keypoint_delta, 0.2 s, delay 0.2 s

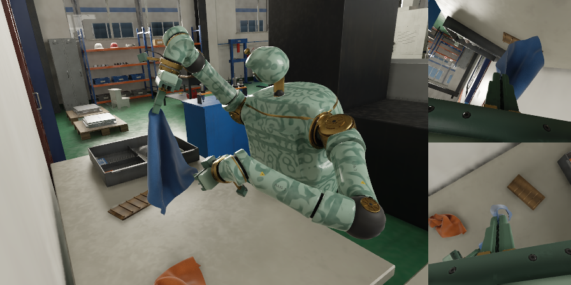R -191 172 856, -42 90 -8, -26 -4 96, 2. L -73 374 789, -57 41 71, -68 25 -69, 2. Base. Camera 570, -2 32 95, 100 7 0

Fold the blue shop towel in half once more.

R484509497515506507516506498 L528473523498529472486530469 B500500500
